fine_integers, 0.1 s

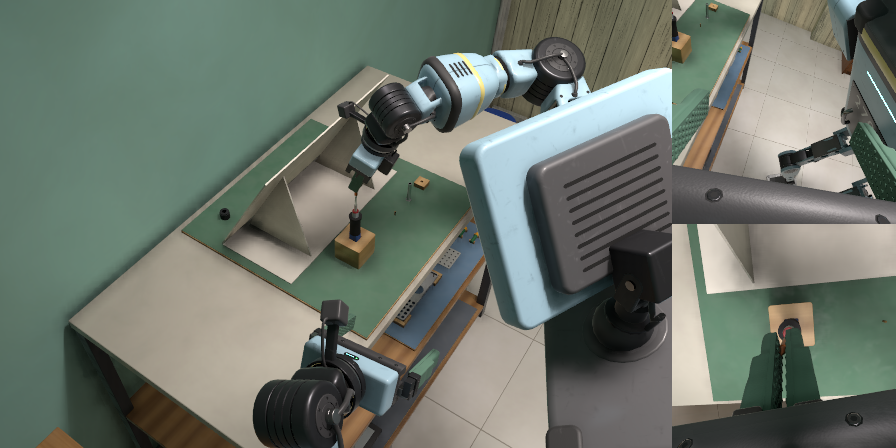R 519 -394 220, 31 -9 -95, -30 -95 -1, 5. L 411 58 383, -36 -80 -48, -93 36 10, 110. Base. Camera 391 525 1103, 12 -67 -73, -98 -18 0
51927,-39402,21963,30215,-4689,5037,531,41057,5765,38347,12518,-17226,6243,11000,0,0,0

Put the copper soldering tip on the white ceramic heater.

51926,-39404,21727,30211,-4687,5042,48,41059,5764,38344,12518,-17226,6243,11000,0,0,0
